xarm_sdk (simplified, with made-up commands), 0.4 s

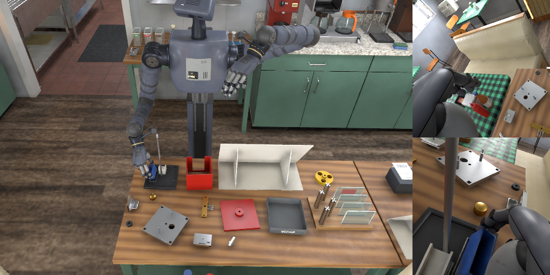R 438 -226 838, 4 38 -92, 100 -4 2, 65, tips 15 6 124, 23 85 125, 6 86 125, -10 43 56, -22 42 51. L 490 153 1356, 12 -12 -98, -70 69 -17, 96, tips 15 12 123, 21 -106 124, 4 -106 125, -13 -107 122, -28 -104 102. Base. Camera 1528 59 2000, -76 -1 -65, -2 100 1
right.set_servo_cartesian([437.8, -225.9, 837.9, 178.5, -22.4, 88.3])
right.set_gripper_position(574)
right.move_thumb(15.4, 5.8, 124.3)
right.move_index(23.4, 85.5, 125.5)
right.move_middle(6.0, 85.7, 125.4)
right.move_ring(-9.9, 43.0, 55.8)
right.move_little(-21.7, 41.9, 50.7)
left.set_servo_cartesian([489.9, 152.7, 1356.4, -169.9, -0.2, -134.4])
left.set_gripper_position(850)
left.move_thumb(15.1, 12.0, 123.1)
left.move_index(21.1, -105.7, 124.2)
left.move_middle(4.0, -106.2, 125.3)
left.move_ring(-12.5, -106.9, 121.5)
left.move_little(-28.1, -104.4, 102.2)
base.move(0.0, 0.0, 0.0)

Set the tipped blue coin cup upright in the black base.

right.set_servo_cartesian([438.0, -218.3, 836.7, 178.4, -6.5, 88.3])
right.set_gripper_position(443)
right.move_thumb(16.2, 24.4, 123.3)
right.move_index(22.7, 75.2, 125.2)
right.move_middle(5.9, 76.6, 124.3)
right.move_ring(-10.0, 43.3, 55.7)
right.move_little(-21.3, 41.9, 50.6)
left.set_servo_cartesian([489.7, 152.3, 1356.7, -169.9, -0.2, -134.4])
